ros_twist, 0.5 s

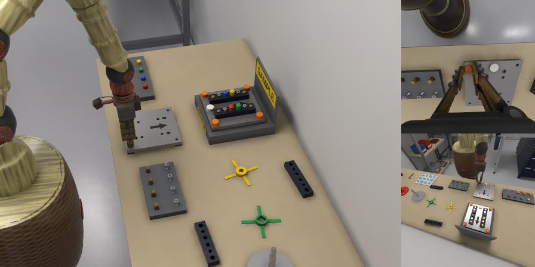R 376 225 59, 1 1 -100, -1 100 1, 22. Base. Camera 308 -1055 1298, 17 70 -69, 97 -23 0

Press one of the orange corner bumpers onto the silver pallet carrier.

twist: {linear: {x: 0.000, y: 0.000, z: -0.033}, angular: {x: 0.00, y: 0.00, z: 0.00}}
gripper: {position: 0.000}
cmd_vel: {linear: {x: 0.000, y: 0.000}, angular: {z: 0.000}}
